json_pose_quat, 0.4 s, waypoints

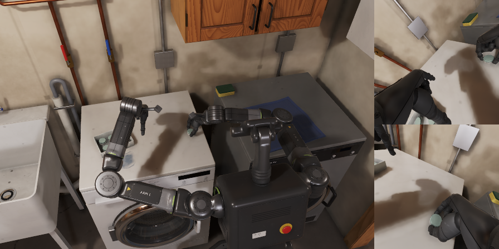R 559 149 15, -4 34 -94, 99 12 0, 16, tips 16 24 124, 15 65 126, 6 45 62, -10 43 56, -22 42 51. L 559 362 116, 0 -1 -100, -96 27 0, 72, tips 15 12 123, 16 -105 124, 6 -44 75, -10 -40 66, -22 -39 60. Camera -442 386 1081, 69 -15 -70, -23 -97 -1
{"right": {"position": [0.559, 0.149, 0.015], "rotation": [0.130, -0.653, -0.737, -0.118], "gripper": 0.016, "thumb": [0.016, 0.024, 0.124], "index": [0.015, 0.065, 0.126], "middle": [0.006, 0.045, 0.062], "ring": [-0.010, 0.043, 0.056], "little": [-0.022, 0.042, 0.051]}, "left": {"position": [0.559, 0.362, 0.116], "rotation": [0.003, 0.604, -0.797, 0.002], "gripper": 0.072, "thumb": [0.015, 0.012, 0.123], "index": [0.016, -0.105, 0.124], "middle": [0.006, -0.044, 0.075], "ring": [-0.010, -0.040, 0.066], "little": [-0.022, -0.039, 0.060]}}

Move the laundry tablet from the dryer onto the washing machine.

{"right": {"position": [0.559, 0.149, 0.014], "gripper": 0.019, "thumb": [0.016, 0.021, 0.125], "index": [0.015, 0.068, 0.126], "ring": [-0.010, 0.044, 0.055], "little": [-0.021, 0.041, 0.051]}, "left": {"position": [0.559, 0.361, 0.116], "rotation": [0.002, 0.608, -0.794, 0.001], "gripper": 0.046, "thumb": [0.015, -0.007, 0.124], "index": [0.016, -0.085, 0.125], "middle": [0.007, -0.043, 0.075], "little": [-0.021, -0.039, 0.060]}}
